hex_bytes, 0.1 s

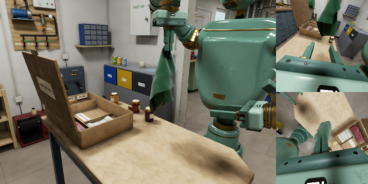R 110 35 658, 1 100 -7, -96 -1 -28, 2. L 252 215 508, -71 20 67, 68 -1 73, 50. Base. Camera 438, 0 30 95, 100 -1 0

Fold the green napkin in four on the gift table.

8007F87FD80A8098CFFFB82981C7F28238057EF8C6800800800
